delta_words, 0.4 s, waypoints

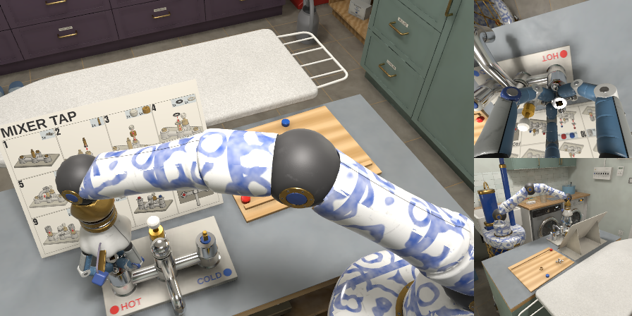R -243 745 424, -1 100 1, -92 -1 38, 14, tips 0 -7 132, 17 8 132, -17 7 132. Base. Camera 853, -2 73 68, 100 3 0

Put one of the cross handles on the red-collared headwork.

R down 6 tipaway 0 close 14t500501499i490498494m509497495 B500500500
